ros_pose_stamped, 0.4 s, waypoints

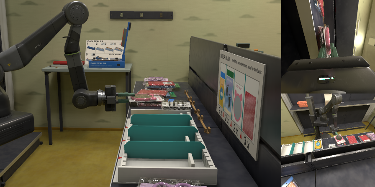R 399 -485 26, 51 -86 0, 0 0 100, 15. Base. Camera -819 -1061 342, 89 39 -22, 40 -92 0
pose: {position: {x: 0.3989, y: -0.4848, z: 0.0259}, orientation: {x: 0.681, y: 0.188, z: 0.189, w: 0.682}}
gripper: {position: 0.0146}
base: {forward: 0.0000, left: 0.0000, turn_left: 0.000}

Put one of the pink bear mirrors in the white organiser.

pose: {position: {x: 0.3882, y: -0.4878, z: 0.0591}, orientation: {x: 0.682, y: 0.188, z: 0.189, w: 0.681}}
gripper: {position: 0.0108}
base: {forward: 0.0001, left: -0.0001, turn_left: 0.000}
